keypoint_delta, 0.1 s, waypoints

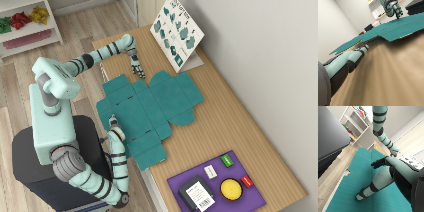R -236 1358 733, -5 97 25, -19 -26 95, 81, tips 12 -11 103, 18 89 104, 3 90 105. L -136 1382 1118, -2 94 -34, -57 27 78, 25, tips 47 -87 63, 23 -121 81, 4 -129 86. Base. Camera 2202, 1 84 54, 100 -1 0

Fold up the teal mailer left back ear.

R500501500500499500500499500t500500500i500499500m500500500 L500500500503499498498502505t500500499i500500500m499501500 B500501500
